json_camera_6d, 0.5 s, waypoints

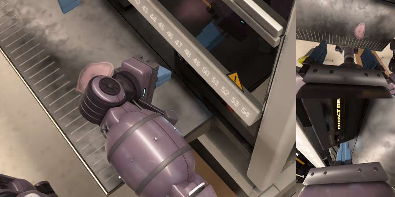R 25 -51 1003, 62 -31 72, -18 84 52, 0. L -183 -220 980, 9 45 89, 60 69 -41, 94. Camera 1969, -9 -45 -89
{"right": {"position": [0.025, -0.051, 1.003], "rotation": [0.766, 0.446, -0.464, -0.176, 0.838, 0.516], "gripper": 0.000}, "left": {"position": [-0.183, -0.220, 0.980], "rotation": [0.797, -0.565, 0.211, 0.597, 0.689, -0.411], "gripper": 0.094}}

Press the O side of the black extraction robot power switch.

{"right": {"position": [0.032, -0.065, 1.019], "rotation": [0.648, 0.623, -0.438, -0.220, 0.704, 0.676], "gripper": 0.000}, "left": {"position": [-0.184, -0.220, 0.980], "rotation": [0.797, -0.566, 0.211, 0.597, 0.689, -0.411], "gripper": 0.094}}
